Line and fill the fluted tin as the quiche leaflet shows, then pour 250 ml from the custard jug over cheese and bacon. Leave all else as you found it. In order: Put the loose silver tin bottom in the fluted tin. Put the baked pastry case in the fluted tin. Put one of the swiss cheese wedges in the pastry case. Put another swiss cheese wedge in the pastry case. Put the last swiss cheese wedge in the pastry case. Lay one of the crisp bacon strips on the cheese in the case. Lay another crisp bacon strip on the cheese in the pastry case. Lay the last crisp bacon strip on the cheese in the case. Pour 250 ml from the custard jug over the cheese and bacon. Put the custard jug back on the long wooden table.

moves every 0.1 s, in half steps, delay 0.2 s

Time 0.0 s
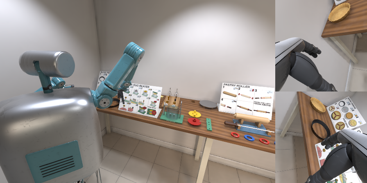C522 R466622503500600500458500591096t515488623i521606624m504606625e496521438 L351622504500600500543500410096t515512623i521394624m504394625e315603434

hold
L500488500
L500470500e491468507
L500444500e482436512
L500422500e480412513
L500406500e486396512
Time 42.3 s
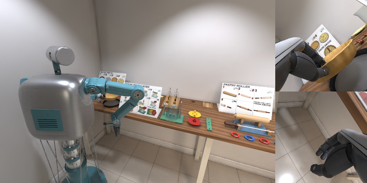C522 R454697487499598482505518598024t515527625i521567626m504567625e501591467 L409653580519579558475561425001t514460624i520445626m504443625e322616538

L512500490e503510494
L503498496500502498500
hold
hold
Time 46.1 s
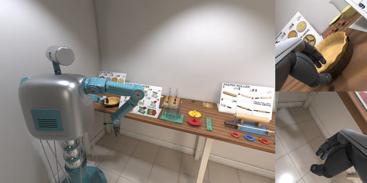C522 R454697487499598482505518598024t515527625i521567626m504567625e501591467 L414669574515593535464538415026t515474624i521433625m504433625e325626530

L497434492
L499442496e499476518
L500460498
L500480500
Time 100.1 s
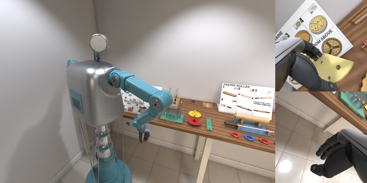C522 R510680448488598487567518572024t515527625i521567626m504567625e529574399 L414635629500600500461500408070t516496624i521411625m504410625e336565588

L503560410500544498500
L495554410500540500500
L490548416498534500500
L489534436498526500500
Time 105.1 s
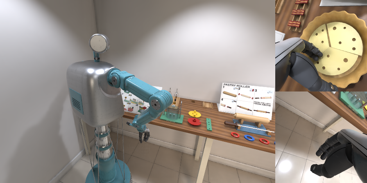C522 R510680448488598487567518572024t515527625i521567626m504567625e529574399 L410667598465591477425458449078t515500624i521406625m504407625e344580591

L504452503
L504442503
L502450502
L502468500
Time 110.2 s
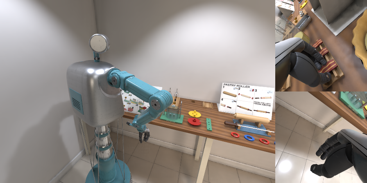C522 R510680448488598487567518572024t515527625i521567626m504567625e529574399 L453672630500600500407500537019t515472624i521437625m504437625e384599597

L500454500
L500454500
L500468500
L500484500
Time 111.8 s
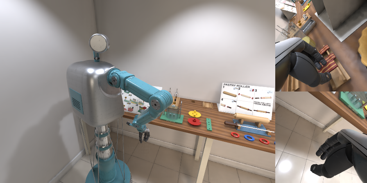C522 R510680448488598487567518572024t515527625i521567626m504567625e529574399 L454662630500600500407500537019t515472624i521437625m504437625e380594599

L467486467500504500500
L445484447500504500500
L431486433500504500500
L424490426498506500500
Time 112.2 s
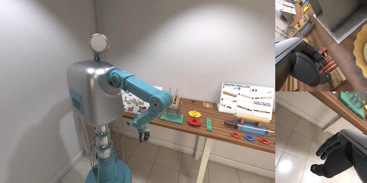C522 R510680448488598487567518572024t515527625i521567626m504567625e529574399 L450660626500600501408500538019t515472624i521437625m504437625e374593598

L426494426498506500500
L440498439498504500500e436462484
L456500455498504500500e459468490
L477500478
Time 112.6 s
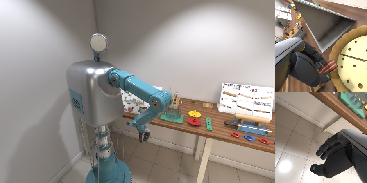C522 R510680448488598487567517572024t515527625i521567626m504567625e529574399 L437658613500600501409500541019t515472624i521437625m504437625e354587594

L493500493
hold
hold
L500518500
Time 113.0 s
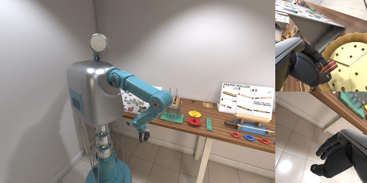C522 R510680448488598487567518572024t515527625i521567626m504567625e529574399 L429658605500600500410500543019t515472624i521437625m504437625e348582593

L500538500500498500500
L500552500500496500500
L500554500500496500500
L498546500
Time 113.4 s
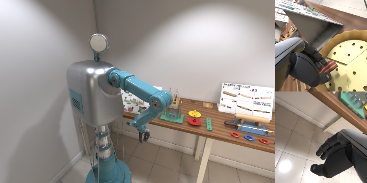C522 R510680448488598487567518572024t515527625i521567626m504567625e529574399 L429663605500600500409500542019t515472624i521437625m504437625e349584593

L500530500502498500500
L500514500
L500504500
hold
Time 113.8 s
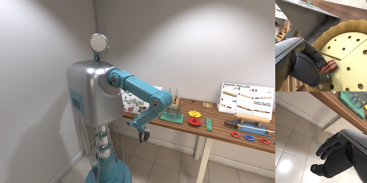C522 R510680448488598487567518572024t515527625i521567626m504567625e529574399 L429672605500600500409500541019t515472624i521437625m504437625e352589592

hold
Lt500495499i500504499m500502500
Lt501500500i500501500m500501500
Lt500501500i500499500m500499500
Lt500501500i500498500m500498500
Lt500502500i500497500m500497500
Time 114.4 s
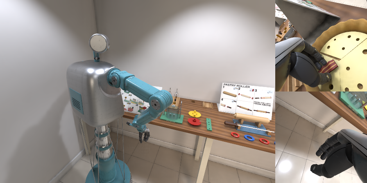C522 R510680448488598487567518572024t515527625i521567626m504567625e529574399 L429672605500600500409500541021t516473624i521437626m503437625e352589592

Lt500502500i500497500m500497500
Lt500504500i500494500m500494500
Lt500502500
hold
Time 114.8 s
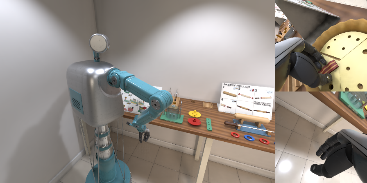C522 R510680448488598487567518572024t515527625i521567626m504567625e529574399 L429672605500600500409500541025t516475624i521434626m503434625e352589592

hold
L500492500
L500478500m501500500
L500460500
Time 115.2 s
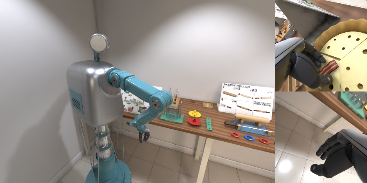C522 R510680448488598487567518572024t515527625i521567626m504567625e529574399 L429672605500600500409500541032t515477624i521429626m503429625e352589592

L500446500
L500446498
L500458500
L500476500
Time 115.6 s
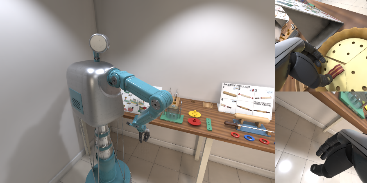C522 R510680448488598487567518572024t515527625i521567626m504567625e529574399 L429663605500600501409500541032t515477624i521429626m504429625e349585592

hold
L500498500
hold
hold
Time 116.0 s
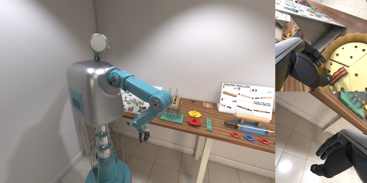C522 R510680448488598487567518572024t515527625i521567626m504567625e529574399 L429658605500600501409500541032t515477624i521429626m504429625e348582593

L517500511
L536502519500498500500
L562502531
L581504542500496500500e576536521
L592502550500496500500e590536521
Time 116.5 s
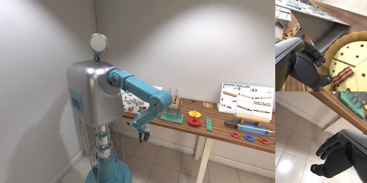C522 R510680448488598487567517572024t515527625i521567626m504567625e529574399 L434658608500600500408500540032t515477624i521429626m504429625e351584593

L594502550500496500500e596530518
L590502548e599524513
L583502543502496500500e596514508
L562502531
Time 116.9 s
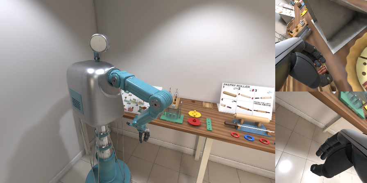C522 R510680448488598487567518572024t515527625i521567626m504567625e529574399 L453659618500600499407500538032t515477624i521429626m504429625e369592598

L538502520
L517502509
hold
hold
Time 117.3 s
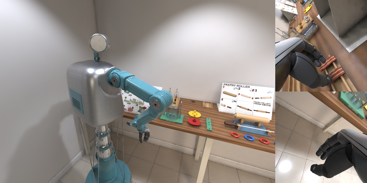C522 R510680448488598487567518572024t515527625i521567626m504567625e529574399 L465659624500600500407500536032t515477624i521429626m504429625e385594599

L498500502
L498502502
L500516502500502500500
L502532500500506500500
L502546500500508500500
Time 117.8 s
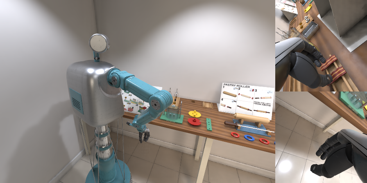C522 R510680448488598487567518572024t515527625i521567626m504567625e529574399 L465660624500600500407500536032t515477624i521429626m504429625e386594599

L500550502500506500500
L500542502500504500500
L500528500
hold
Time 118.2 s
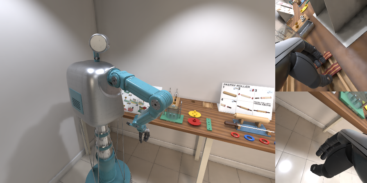C522 R510680448488598487567518572024t515527625i521567626m504567625e529574399 L465668625500600500409500540032t515477624i521429626m504429625e391598597

L500504500
hold
hold
Lt500498500i500503500m500503500
Lt500496500i500506500m500505500
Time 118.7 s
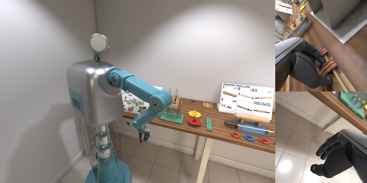C522 R510680448488598487567518572024t515527625i521567626m504567625e529574399 L465672625500600500409500541032t515477624i521429626m504429625e394599596

Lm500505500
Lt500496500i500506500m500505500
Lt500497500i500505500m500505500
Lt500497500
Li500503499m500500499
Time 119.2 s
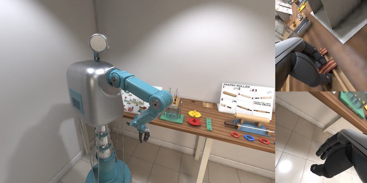C522 R510680448488598487567518572024t515527625i521567626m504567625e529574399 L465672625500600500409500541023t516473624i521435626m504435625e394599596

Lt500492498i500505498m500501499
Lt501488497i500507498m500502499
Li500506498
Lt501488497i499508498m500505499
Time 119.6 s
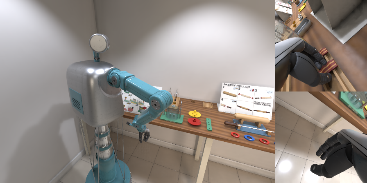C522 R510680448488598487567518572024t515527625i521567626m504567625e529574399 L465672625500600500409500541021t515473625i521437626m504437625e394599596

Li499509497
hold
hold
L500496500
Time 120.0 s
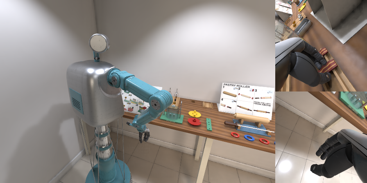C522 R510680448488598487567518572024t515527625i521567626m504567625e529574399 L465672625500600500409500541019t515472624i521437625m504437625e394599596

L500478500
L500460500
L500454500
L500458500
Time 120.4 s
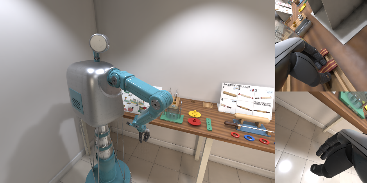C522 R510680448488598487567518572024t515527625i521567626m504567625e529574399 L465670625500600500409500541019t515472624i521438625m504437625e393599596

L500474500
hold
hold
hold
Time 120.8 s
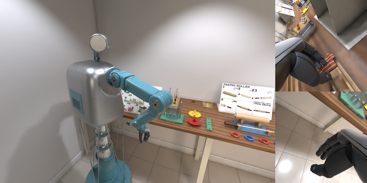C522 R510680448488598487567517572024t515527625i521567626m504567625e529574399 L465662625500600501409500541019t515472624i521438625m504437625e389596598

L495486493500492500500
L486468484500480500500e444480510
L468452469500466500500
L454446453498458500500
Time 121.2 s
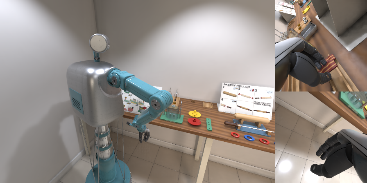C522 R510680448488598487567518572024t515527625i521567626m504567625e529574399 L465660624500600500407500537019t515472624i521438625m504437625e387595598

L445452437498454500500
L438464428498454500500
L435480422498454498500
L433494421498454500500
